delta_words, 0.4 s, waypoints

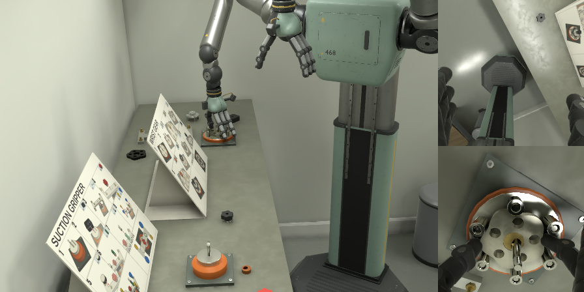R -45 785 1913, 3 100 0, 56 -1 -83, 67, tips 0 -43 145, 23 88 141, 0 42 146, -23 89 140. L 156 375 1340, 0 100 0, -84 0 55, 126, tips 0 76 145, 23 -74 147, 0 -74 147, -23 -74 147. Base. Camera 826, -2 41 91, 100 5 0

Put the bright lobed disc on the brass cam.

R near 1 tipaway 0 open 2t500499500i500499501m500501500r500499501 B500500500
